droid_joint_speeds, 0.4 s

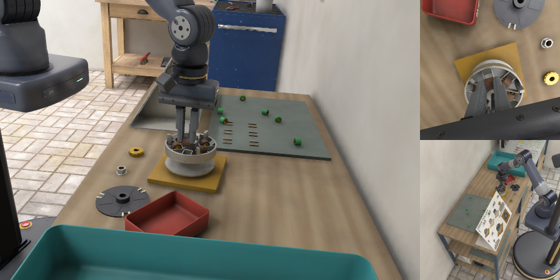R joints 14 54 73 0 53 71, 572 -125 107, -1 0 -100, -100 -9 1, 14. Torso joints 587. Base. Camera 796 -797 445, -22 87 -44, 96 28 7

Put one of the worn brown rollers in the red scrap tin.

[0.22, -0.04, -0.26, 0.00, 0.28, 0.10, 1.00, 0.000, 0.000, 0.000, 0.000]
